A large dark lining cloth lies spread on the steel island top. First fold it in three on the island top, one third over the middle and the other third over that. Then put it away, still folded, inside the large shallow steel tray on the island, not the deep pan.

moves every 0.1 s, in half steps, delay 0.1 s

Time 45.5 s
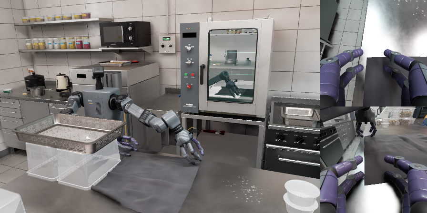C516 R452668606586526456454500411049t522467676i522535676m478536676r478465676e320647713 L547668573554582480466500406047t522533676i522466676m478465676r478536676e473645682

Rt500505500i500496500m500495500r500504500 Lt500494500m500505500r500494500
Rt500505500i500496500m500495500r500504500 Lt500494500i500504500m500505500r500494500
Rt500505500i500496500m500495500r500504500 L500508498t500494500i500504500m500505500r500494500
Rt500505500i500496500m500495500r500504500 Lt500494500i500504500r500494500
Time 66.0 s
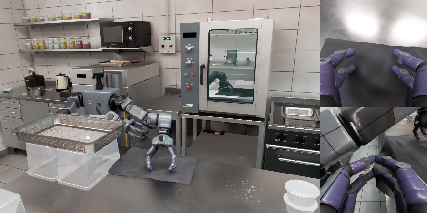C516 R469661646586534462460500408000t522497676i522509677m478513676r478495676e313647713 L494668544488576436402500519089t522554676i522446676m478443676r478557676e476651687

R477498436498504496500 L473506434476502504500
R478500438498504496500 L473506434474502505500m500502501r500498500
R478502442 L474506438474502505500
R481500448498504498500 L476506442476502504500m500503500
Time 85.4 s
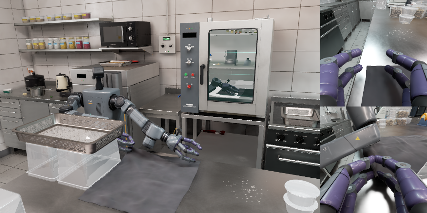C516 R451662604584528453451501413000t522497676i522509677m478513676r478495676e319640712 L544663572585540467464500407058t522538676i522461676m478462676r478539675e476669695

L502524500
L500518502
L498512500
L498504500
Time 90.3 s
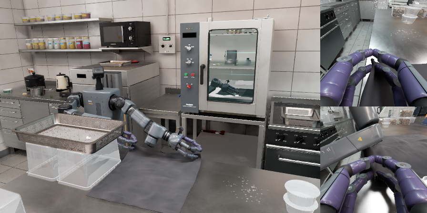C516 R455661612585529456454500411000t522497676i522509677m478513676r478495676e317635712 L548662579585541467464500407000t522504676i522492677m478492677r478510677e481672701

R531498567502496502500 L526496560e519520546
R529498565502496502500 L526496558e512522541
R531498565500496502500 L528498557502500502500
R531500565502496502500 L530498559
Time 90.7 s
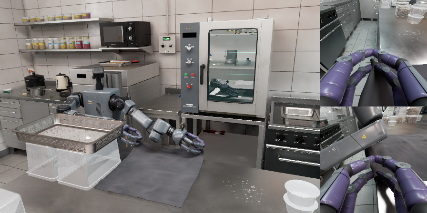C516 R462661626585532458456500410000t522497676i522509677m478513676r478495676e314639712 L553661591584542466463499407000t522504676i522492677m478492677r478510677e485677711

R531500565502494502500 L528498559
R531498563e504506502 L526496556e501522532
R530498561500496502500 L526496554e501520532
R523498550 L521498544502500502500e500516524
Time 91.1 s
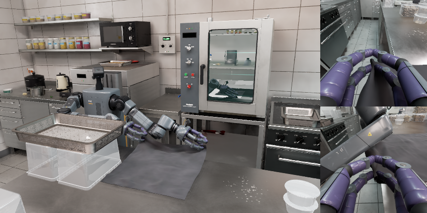C516 R469661640586533461459500409000t522497676i522509677m478513676r478495676e314644712 L560661604584543466462500407000t522504676i522492677m478492677r478510677e485683719

R516498535502498502500 L515500531
R508500519 L508498517
R503500508500498500500
hold
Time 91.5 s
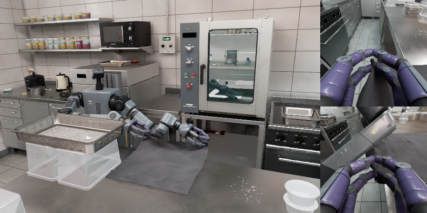C516 R473661648586535463460500408000t522497676i522509677m478513676r478495676e315645712 L563661611583544466462500408000t522504676i522492677m478492677r478510677e485686723

hold
hold
hold
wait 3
R495486492 L495486492
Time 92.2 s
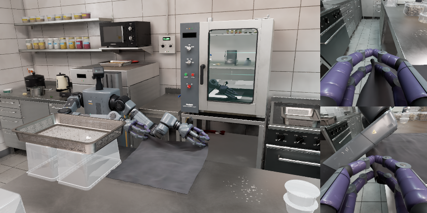C516 R473661649586535463461500408000t522497676i522509677m478513676r478495676e315645712 L563661611583544466462500407000t522504676i522492677m478492677r478510677e485686723

R492472483 L490472481
R485456469500502498500 L480454466500502502500
R477444456 L475442452e516448460
R470442441500504496500 L470440439500504502500e518436456
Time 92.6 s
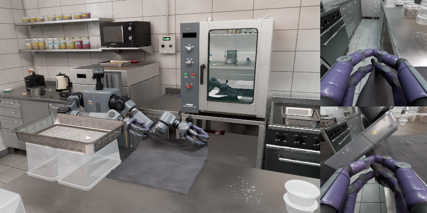C516 R471656645586534463460500408000t522497676i522509677m478513676r478495676e315641712 L561656607583544466462500408000t522504676i522492677m478492677r478510677e486682718

R465450433498506496500 L465450429e513432454
R462464425498506496500 L462462422500506504500e509430453
R460474420498508496500 L461474418e506430457
R464490427498508496500 L464490427500506502500e502442466
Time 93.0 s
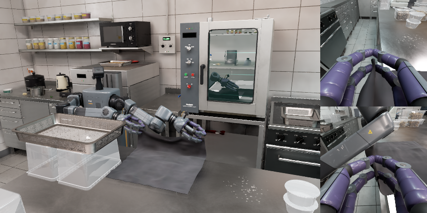C516 R464645630586531459457500410000t522497676i522509677m478513676r478495676e314631712 L554645591581546464460500408000t522504676i522492677m478492677r478510677e489667708

R470504439498506496500 L470504439500506502500
R472512443498508496500 L470512441498508502500
R468524439498510498500 L467524435498508502500
R465536437498510498500e508512499 L465536431500508500500
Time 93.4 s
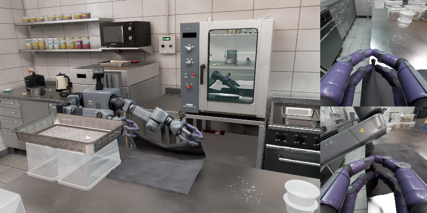C516 R457645616584528454452500412000t522497676i522509677m478513676r478495676e315632712 L548645577580547463458500409000t522504676i522492677m478492677r478510677e488657700

R468542443500510496500e510514499 L467542437
R473546455500510498500 L471546451498506500500
R476546464500508500500 L476546462498506500500
R481542472498508500500 L483542470498506500500
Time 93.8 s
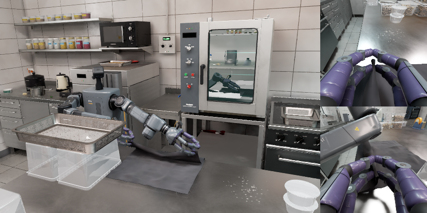C516 R451654604581526448446501416000t522497676i522509677m478513676r478495676e317635712 L541653564579547460454500411000t522504676i522492677m478492677r478510677e480658692

R486532479 L486532477
R491522487500504500500 L490522485
L495508494500502498500
R498502498 L498500500
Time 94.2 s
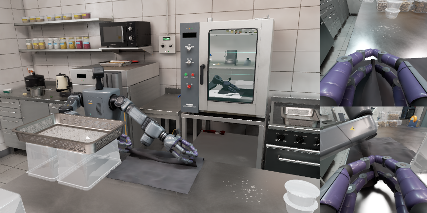C516 R447661598579526445443500418000t522497676i522509677m478513676r478495676e318640712 L538661559577547458452500412000t522504676i522492677m478492677r478510677e476660689

hold
hold
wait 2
R500498502t500524486i500464478m500464480r500534479
Rt500528483i500459473m500459475r500539474
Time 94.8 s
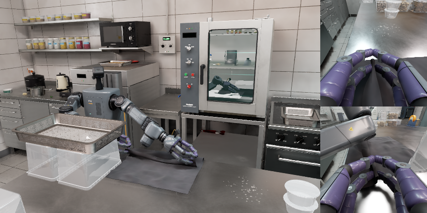C516 R447662598579526445443500418000t522497676i522509677m478513676r478495676e318640712 L538661559578546457452500413000t522504676i522492677m478492677r478510677e476661690

Rt500529482i500457472m500457474r500541473
Rt500530481i500457471m500457473r500541472
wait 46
Rt500526484i500462475m500461477r500536476
Rt500511493i500478488m500476489r500519489
Rt500496499i500498497m500494498r500499498
Rt500491499i500504499m500500499r500493499
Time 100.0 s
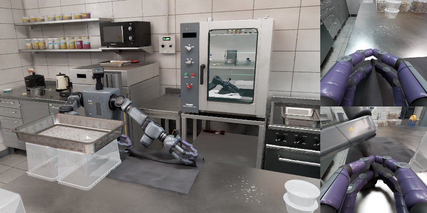C516 R447662598579526445443500418000t522495676i522508677m478512677r478494676e318640712 L538661559578546457452500412000t522504676i522492677m478492677r478511677e476661690

Rt500493500r500493499
Rr500495500
Rr500498500
Rt500498500i500502500m500502500
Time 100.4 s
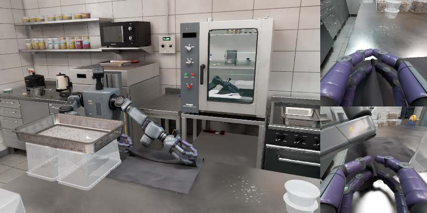C516 R447662598579526445443500418006t522488676i522512676m478512676r478486675e318640712 L538661559578546457452500412000t522504676i522492677m478492677r478511677e476661690

Rt500498500i500502500m500503500r500499500
Rm500502500
Rt500497500i500504500m500504500r500496500
hold
hold
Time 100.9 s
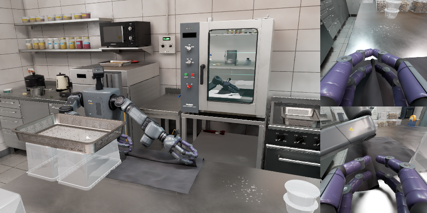C516 R447662598579526445443500418011t522485676i522515676m478515676r478485675e318640712 L538661559578546457452500412000t522504676i522492677m478492677r478511677e476661690

Rt500498500
Rt500497500i500502500m500502500r500498500
R498498500t500499500m500501500r500499500 L500498500
R496500496t500497500i500503500m500503500r500497500 L506500497
R491504493500502500500t500499500i500502500m500502500r500498500 L511500493
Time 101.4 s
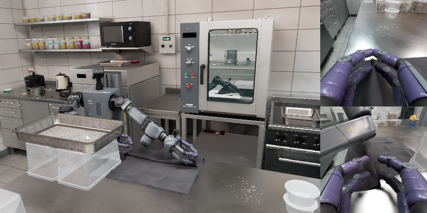C516 R447661598579526445443500418018t522481676i522519676m478518676r478481675e318640712 L538661559578546457452500412000t522504676i522492677m478492677r478511677e476661689

R489506489500504500500t500498500i500502500m500503500r500498500 L519500490
R484508484500504500500 L525502487
R484508486500504500500i500501500m500501500 L525500487
R489506489 L517500490
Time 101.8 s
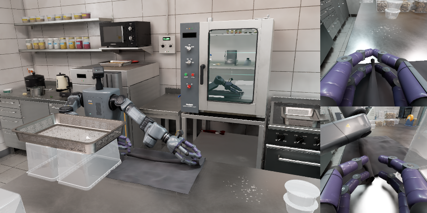C516 R444663595578527443441500420023t522479676i522521676m478521676r478479676e318641712 L543662556578547458452500412000t522504676i522492677m478492677r478511677e473659687

R493502495 L510498495
R498498498
hold
hold
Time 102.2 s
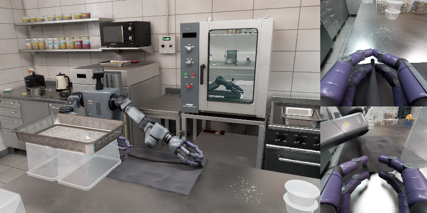C516 R443664594577527442440500420023t522479676i522521676m478521676r478479676e319641712 L545662555577547457452500412000t522504676i522492677m478492677r478511677e472658685

hold
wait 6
R498498504t500499500i500501500r500499500 Lt500475486i500536478m500536479r500462478
R497494508m500501500r500498500 Lt500473484i500538475m500538476r500460475
R495490513500498502500t500499500i500501500 Lt500481489i500529483m500529483r500468483
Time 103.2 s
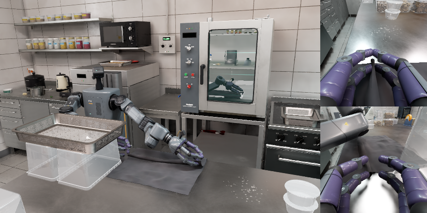C516 R443664594577527442440500420024t522479676i522521676m478521676r478479676e318641712 L545662555578547457452500412000t522504676i522491677m478492677r478511677e472658685

R494486517t500498500i500502500m500502500 Lt500494496i500514493m500513494r500484493
R492486521500498502500r500499500 Lt500510499i500495498m500494499r500502498
R490486521502496502500r500498500 Lt500505500i500500499m500499499r500498498
R492484521t500499500i500501500m500501500 Lt500511500i500491499m500491499r500507498
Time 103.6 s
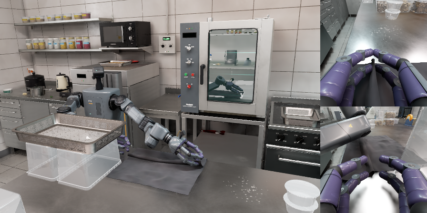C516 R442661598577528443441500419027t522477676i522523676m478523676r478477676e314642712 L545662555578547457452500412000t522507676i522491676m478491676r478511677e472658685

R492484523502496502500t500498500i500502500m500502500r500498500 Lt500505501i500495501m500494500r500505500
R493484525502494502500 L498502498500502500500t500508500i500492500m500491500r500508500
R489484525500494502500t500497500i500503500m500503500r500497500 L495506492t500504500m500496501r500504501
R489484531500494502500e468480501 L490512485498504498500t500504500i500495500m500496500r500504500
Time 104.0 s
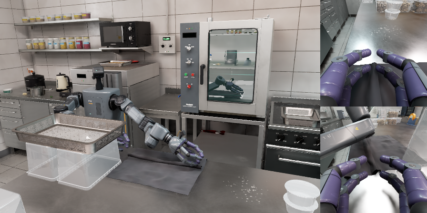C516 R440658602579530446443500418031t522475676i522525676m478525676r478475676e308639712 L545662555577547457451500413013t522516676i522484676m478483676r478516675e472658685

R488482535502494502500t500497500i500503500m500504500r500497500 L483516476498508496500m500498500
R488482539502494504500 L481514468498510496500r500502500
R488482543502494504500t500497500i500504500m500504500r500497500 L478506464498512496500
R486482544502494504500i500503500r500497500 L476502462498512496500
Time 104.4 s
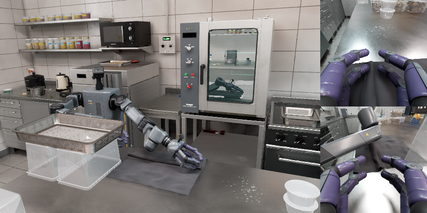C516 R438654610580531449447500415037t522472676i522528676m478528676r478472676e301635712 L542665550576545453447500415021t522520676i522480676m478480676r478520676e469659683

R489482545502494502500t500496500i500504500m500503500r500496500 L476500460498512496500t500501500i500499500m500499500r500501500
R490482543502494502500e469476507 L478490464496512496500
R492482541502494504500t500496500i500504500m500504500r500496500e475474507 L479482472498512498500t500503500i500497500m500497500r500503500e497490494
R496482539503494506500e479480506 L484468486500510500500
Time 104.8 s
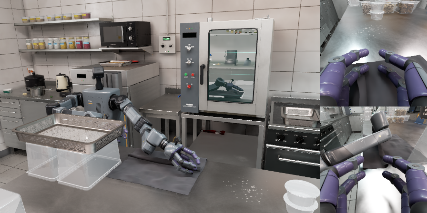C516 R435651619582534453450500413045t522468676i522532676m478532676r478468676e293632714 L537665541573542445440500420023t522521676i522479676m478479676r478521676e464657680

R500484536503496506500t500498500i500503500m500503500r500497500e488482503 L489456495500506502500t500503500i500497500m500497500r500503500
R499490526502498504500e492482503 L492462501502504504500
R499494514502498502500t500499500e494488503 L494474501
R501496506
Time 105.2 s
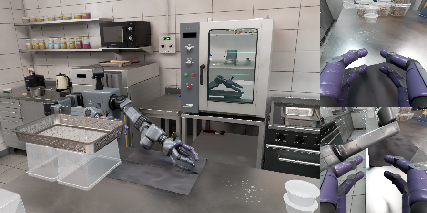C516 R435648627581537456452500412051t522465676i522535676m478535676r478465676e290629715 L534658539569543442436500423029t522524676i522476676m478476676r478524676e465654679

L498496500
hold
R498500500
hold
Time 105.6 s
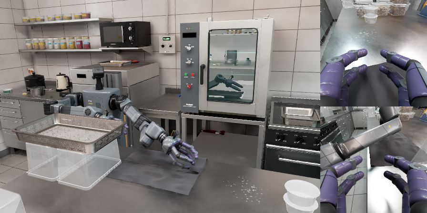C516 R435647627582538456453500412052t522464676i522536676m478535676r478465676e290628715 L534656539569544442436500423030t522524676i522476676m478476676r478524676e465653679

L500500500
Lt500503500i500497500m500497500r500503500
Lt500511500i500489500m500489500r500511500
Lt500519500i500481500m500481500r500519500
Lt500524500i500476500m500476500r500525500
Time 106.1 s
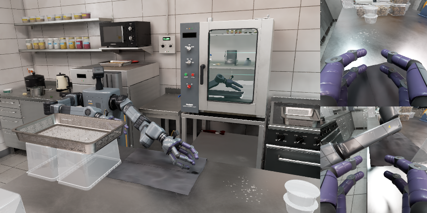C516 R435647627582538456453500412052t522464676i522536676m478535676r478465676e290628715 L534656539569543442436500423037t522529676i522472676m478472676r478528676e465653678

Lt500525500i500474500m500474500r500527500
Lt500526500i500473500m500473500r500527500
Lt500523500i500473500m500473500r500527500
Lt500525499i500473499m500473499r500527499
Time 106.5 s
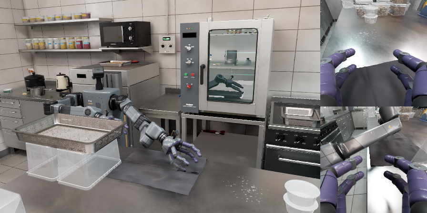C516 R435647627582538456453500412052t522464676i522536676m478535676r478465676e290628715 L534656539569543442436500423100t522560677i522441677m478441677r478559676e465653678

Lt500518499i500480499m500480499r500520499
hold
Lt500504500
L496498502500500502500t500486500i500511500m500511500r500489500
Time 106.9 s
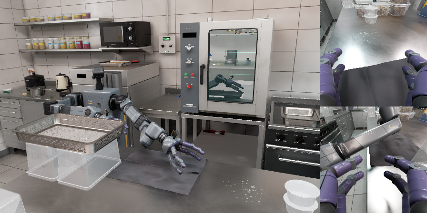C516 R435647627582538456453500412052t522464676i522536676m478535676r478465676e290628715 L534656539569543442436500423151t522586676i522413676m478413676r478587676e465653678

L489498507503498506500t500489500i500512500m500513500r500487500
L479498512507498509500t500495500i500510500r500489500
L468496517512496515500t500501500
L460498522516494518500t500501501i500504501m500503501r500497501
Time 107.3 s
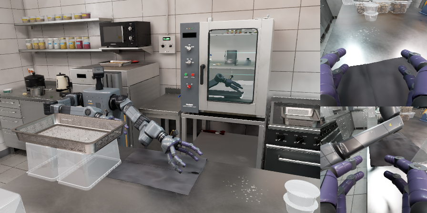C516 R435647627582538456453500412052t522464676i522536676m478535676r478465676e290628715 L531656540568547444436500423132t522576676i522424676m478425676r478575676e464653678

L456498525516494520500t500493501i500514502m500513502r500487502
L456498525516494522500t500494501i500511502m500511502r500489502
L454498525516494522500t500499500i500501501m500501501r500499501
L454498525518494522500t500508499i500486499m500487499r500514499
